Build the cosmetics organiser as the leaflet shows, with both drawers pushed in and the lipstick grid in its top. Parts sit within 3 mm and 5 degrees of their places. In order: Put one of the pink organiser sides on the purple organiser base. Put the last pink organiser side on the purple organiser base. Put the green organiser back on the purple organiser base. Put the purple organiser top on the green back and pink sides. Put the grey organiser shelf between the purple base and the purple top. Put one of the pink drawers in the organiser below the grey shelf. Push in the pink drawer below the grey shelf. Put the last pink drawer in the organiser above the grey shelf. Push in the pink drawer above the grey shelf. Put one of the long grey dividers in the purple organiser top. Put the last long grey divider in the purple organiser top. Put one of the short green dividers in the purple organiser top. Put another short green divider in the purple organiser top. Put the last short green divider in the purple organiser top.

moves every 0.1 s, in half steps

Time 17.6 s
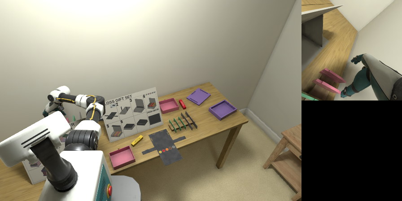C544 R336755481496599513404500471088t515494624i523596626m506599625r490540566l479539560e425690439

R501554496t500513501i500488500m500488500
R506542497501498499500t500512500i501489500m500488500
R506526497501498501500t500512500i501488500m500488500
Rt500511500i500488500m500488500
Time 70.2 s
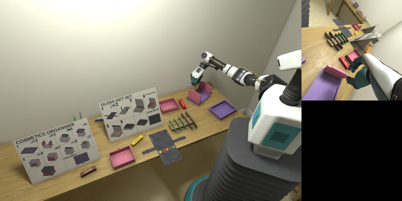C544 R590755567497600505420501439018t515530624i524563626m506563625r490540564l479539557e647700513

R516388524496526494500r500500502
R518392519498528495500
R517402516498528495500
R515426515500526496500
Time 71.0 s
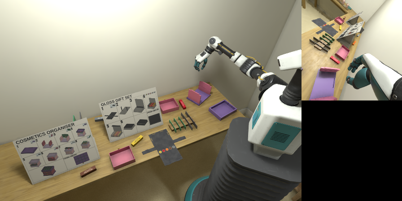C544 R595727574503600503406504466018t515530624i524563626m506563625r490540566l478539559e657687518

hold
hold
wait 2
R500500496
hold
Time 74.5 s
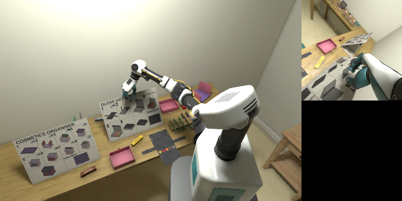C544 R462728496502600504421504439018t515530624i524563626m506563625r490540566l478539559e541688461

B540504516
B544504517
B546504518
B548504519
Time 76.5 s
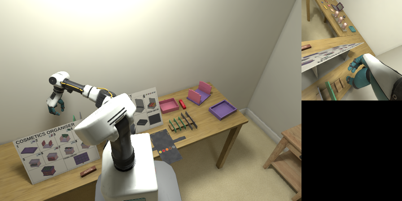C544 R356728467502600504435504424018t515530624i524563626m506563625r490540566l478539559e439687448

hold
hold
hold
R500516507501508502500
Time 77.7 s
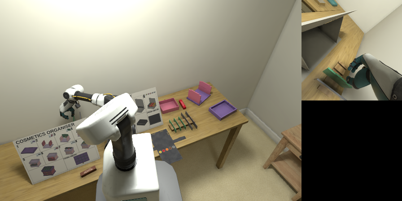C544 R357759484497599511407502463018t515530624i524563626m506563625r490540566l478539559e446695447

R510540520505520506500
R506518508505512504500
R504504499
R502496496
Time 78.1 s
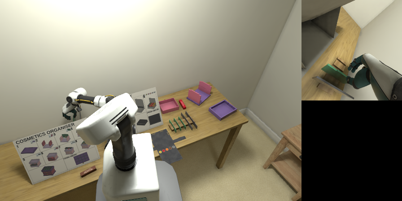C544 R358764487496599513405500470018t515530624i524563626m506563625r490540566l478539559e448698447

hold
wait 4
R499494496
hold
hold
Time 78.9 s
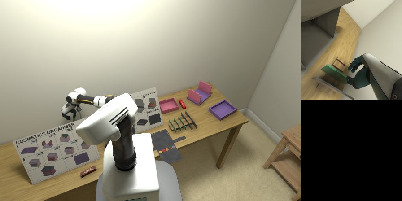C544 R358763487496599513405500470018t515530624i524563626m506563625r490540566l478539559e448698447

hold
R500514500
R497532502
R496548501
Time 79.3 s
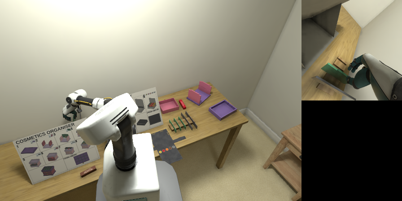C544 R357767487496599513405500470018t515530624i524563626m506563625r490540566l478539559e445700444

R494552499501500502500
R499548496
R501534494
R504516495
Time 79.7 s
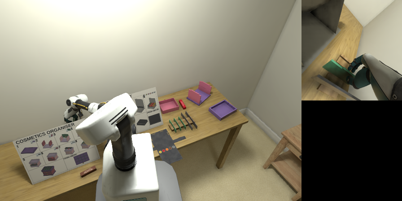C544 R356778488496599513405500470018t515530624i524563626m506563625r490540566l478539559e436704438

hold
hold
hold
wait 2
R506492495
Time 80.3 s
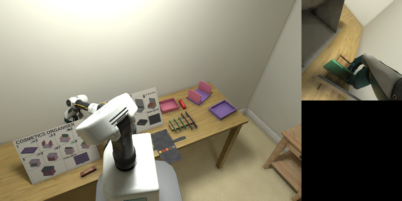C544 R356778488496599513405500470018t515530624i524563626m506563625r490540566l478539559e435704438

hold
hold
hold
Rt500504501i500494500m500496501
hold
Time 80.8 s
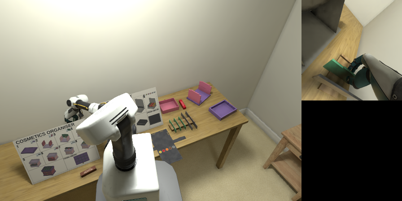C544 R357778488496599513405500470017t515531624i524563626m506563625r490540566l478539559e436704438

Rt500505500i500494500m500495500
Rt500506500i500494500m500494500
Rt500506500i500494500m500494500
Rt500505500i500494500m500494500
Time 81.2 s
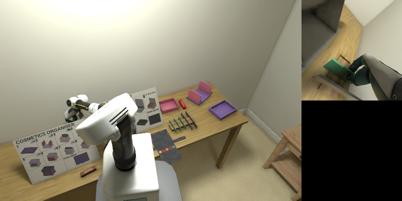C544 R357778488496599513405500470004t515536625i524555626m506556626r490540566l478539559e436704438

Rt500505498i499496498m500498498
Rt501512495i498494497m499496497r500500498l500500498
Rt502519492i498493496m499494496r500500497l501500497
R504492495t502521492i498493496r500500497
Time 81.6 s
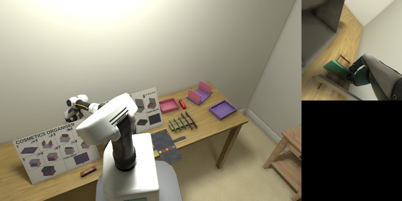C544 R357778488496599513405500470001t515537625i524553626m506553625r490540564l479539558e436704438

R504486495i498492496r500500497l501501497
R505466496i498490496r500500497
R505448496t502518493m500493497r500500497l500500498
R505442496r500500497l500500498
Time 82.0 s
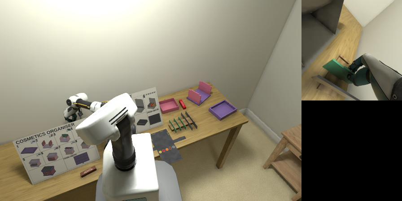C544 R357773488496599514405500470001t515538624i525553626m506554625r490540560l479540555e441703441

R505448496
R504466495r500501497l500501498
hold
hold
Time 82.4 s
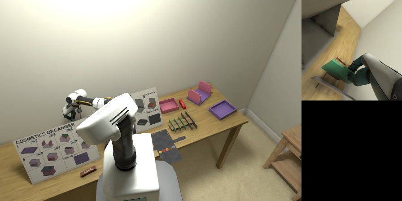C544 R357767487496599513405500470001t515538624i525553626m507554625r490541557l479541552e445700445

Rr499501499l500501499
hold
hold
Rt503518493r500502499
R502496496
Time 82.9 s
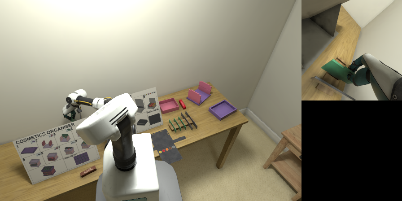C544 R357767487496599513405500470001t515538624i525553626m507554625r490543556l478542551e445700445

hold
hold
hold
R498474494
R492452489499502498500
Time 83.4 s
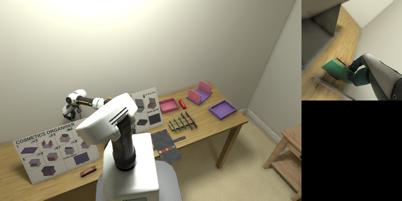C544 R357767487496599513405500470001t515538624i525553626m507554625r490543556l478542551e445700445

R485426484
R480412477
R476398475499500498500
R472394473
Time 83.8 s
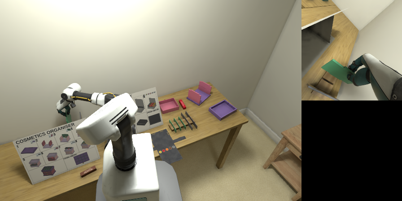C544 R353752484497599513404501470001t515538624i525553626m507554625r490543556l478542551e446693448

R470392470499502498500
R469392466
R471396462500502500500
R470402457500502500500
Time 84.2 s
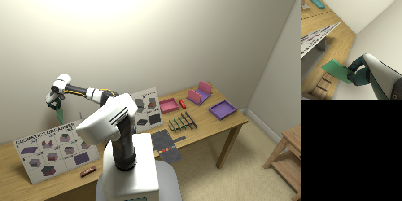C544 R345728477497599512404501471001t515538624i525553626m507554625r490543556l478542551e442689449

R468408451500504500500
R464414442500504503500
R462424436501506504500
R464442437501506504500
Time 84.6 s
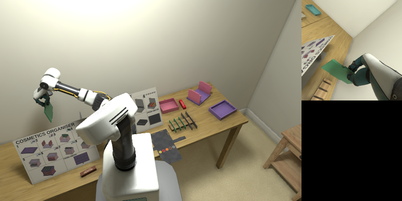C544 R338711467496599512403500475001t515538624i525553626m507554625r490543556l478542551e433691444

R469460446501506504500
R476476458501506504500
R489488476
Rt504518493i496489495
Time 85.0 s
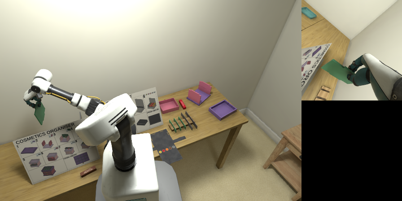C544 R332706459494599513402497478001t515538624i525553626m507554625r490543556l478542551e426694438

R503496498
hold
hold
hold
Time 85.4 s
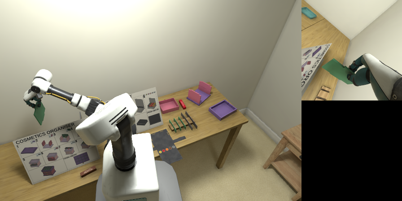C544 R332706458494599513402497478001t516538624i524553626m507554625r490543556l478542551e426694438

hold
B495500497
B486499493
B476498487
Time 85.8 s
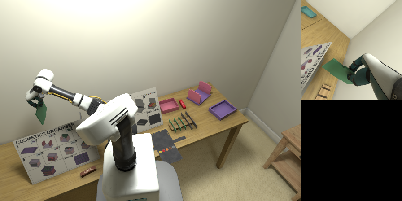C544 R336706460495599513402498479001t516538624i524553626m507554625r490543556l478542551e430694439

B466498482
B456498477
B449497473
B442497469
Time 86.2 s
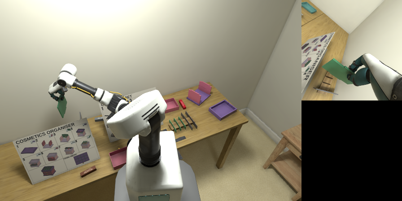C544 R362706472495599514401497485001t516538624i524553626m507554625r490543556l478542551e455694446

B437497466
B433498464
B432498463
B430497462
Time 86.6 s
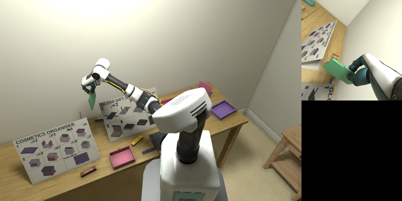C544 R411706489497599514400497497001t516538624i524553626m507554625r490543556l478542551e494694451

B432497463
B433497464
B437497466
B441497468
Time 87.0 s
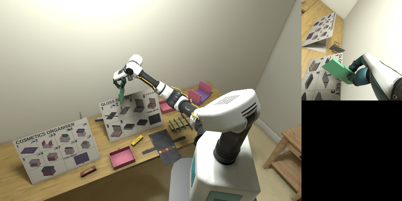C544 R456706500498599514400497508001t516538624i524553626m507554625r490543556l478542551e534694453

Rt503518494i498490496 B449498472
B456498476
B465498481
B475498487
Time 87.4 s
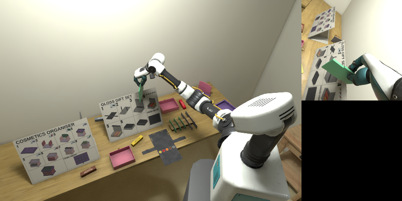C544 R485705503499599514401497514001t516538625i524553626m507554625r490543556l478542551e562694451

B485499492
hold
B499498498
B498494497
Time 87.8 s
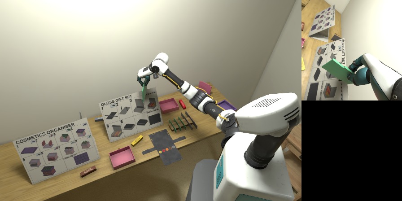C544 R488706504499599514401497516001t516538625i524553626m507554625r490543556l478542551e567695451

B496490495
B495486492
R512494500 B494482490
B492479488
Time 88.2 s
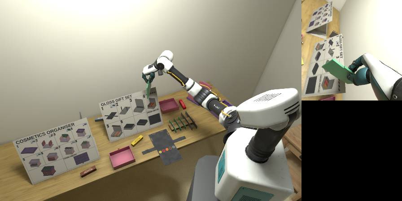C544 R497706513500599514402497518001t516538625i524553626m507554625r490543556l478542551e574694457

B491476486
B490473484
B489470483
B488466481
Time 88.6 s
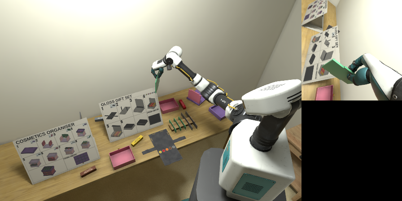C544 R512706527501599514403497523001t516538625i524553626m507554625r490543556l478542551e587694466

B487465479
B486463478
B485461477
B485460477
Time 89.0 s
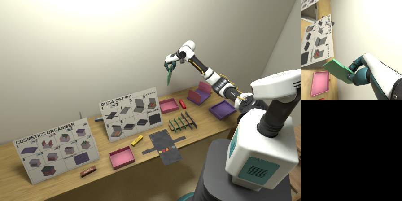C544 R536706545501599514404497529001t516538625i524553626m507554625r490543556l478542551e605694479

B484459476
B484459476
B485459476
B485459476
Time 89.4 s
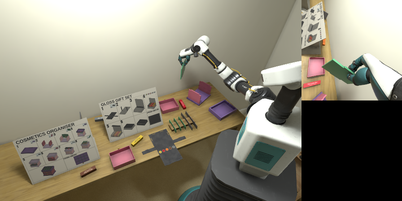C544 R559706560502599514406497535001t516538625i524553626m507554625r490543556l478542551e626694492

B485460477
B485461477
B485462478
B486463478
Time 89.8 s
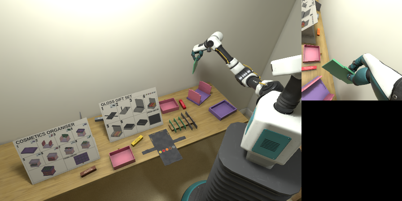C544 R584706576503599514409497541001t516538625i524553626m507554625r490543556l478542551e647694503

B487465480
B488468482
B489471483
B490474484
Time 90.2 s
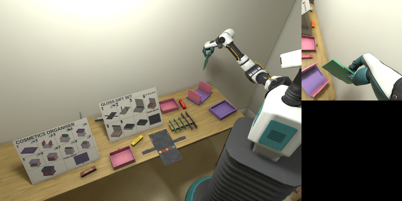C544 R610706588504599514412497547001t516538625i524553626m507554625r490543556l478542551e665694511

B492477487
B493480489
B494484490
B495488492
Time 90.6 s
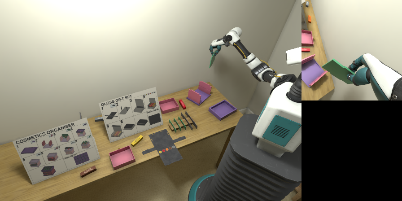C544 R623706594504599513413497550001t516538625i524553626m507554625r490543556l478542551e677694515

B497491495
B498495498
hold
hold
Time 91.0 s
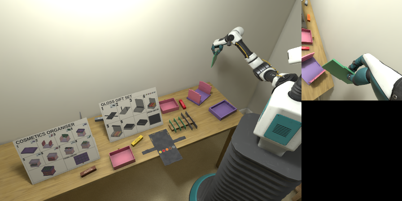C544 R625706595505599513414497550001t516538625i524553626m507554625r490543556l478542551e680694516

hold
hold
hold
hold
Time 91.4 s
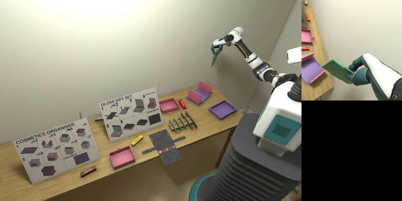C544 R625706595505599513414497550001t516538625i524553626m507554625r490543556l478542551e680694516

hold
hold
hold
R483504491500506500500
R464516488498510500500
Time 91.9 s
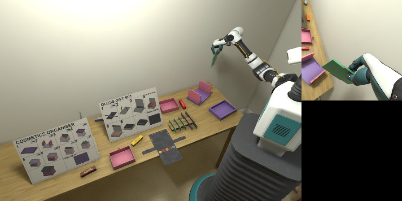C544 R624706595505599513414497552001t516538625i524553626m507554625r490543556l478542551e679695516

R441532488500512500500
R428544493502512502500
R426562493506508503500
R435574491508506501500
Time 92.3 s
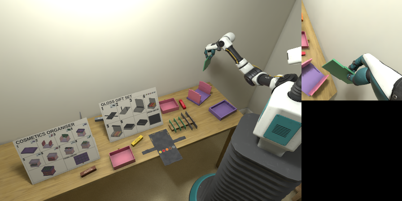C544 R613714593505599513418496558001t516538625i524553626m507554625r490543556l478542551e666703512

R443582492508506501500
R448584495506506501500
R452588496504506501500
R456592494502508500500
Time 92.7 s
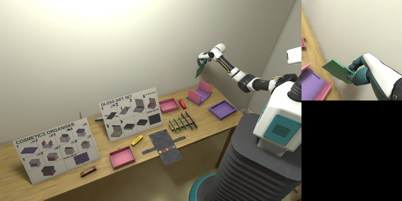C544 R601732593505598517421493561001t516538625i524553626m507554625r490543556l478542551e656711506

R461596491500510500500
R466594488498512500500
R473588483496512499500
R479580482496510499500
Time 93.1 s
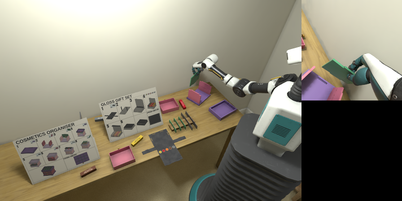C544 R593752592506599515425495566001t516538625i524553626m507554625r490543556l478542551e648715500

R487562483498508500500
R490540486498506500500
R496518489
hold
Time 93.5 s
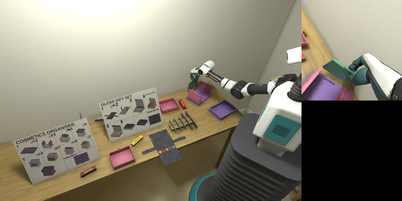C544 R590765589507599512429497570001t516538625i524553626m507554625r490543556l478542551e644716497

Rt503519493
hold
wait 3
R502494500
hold
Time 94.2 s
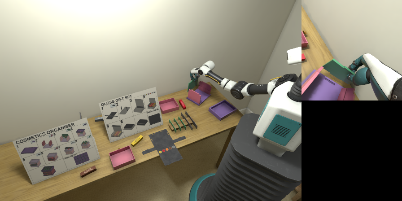C544 R590765589507599512429497570001t516538625i524553626m507554625r490543556l478542551e644716497

hold
hold
R503518494504498499500
R505540493509496497500
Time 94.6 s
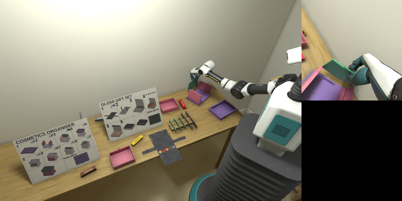C544 R590766589508599513429496570001t516538625i524553626m507554625r490543556l478542551e644717497

R508548491509496497500
R505536493
R503520492
R501504494502500500500
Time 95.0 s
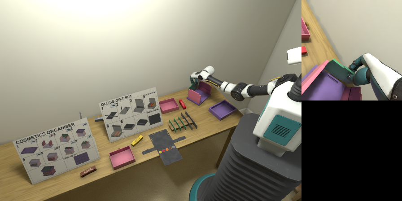C544 R591775588509598517427495569001t516538625i524553626m507554625r490543556l478542551e645719495

hold
hold
hold
R501494496
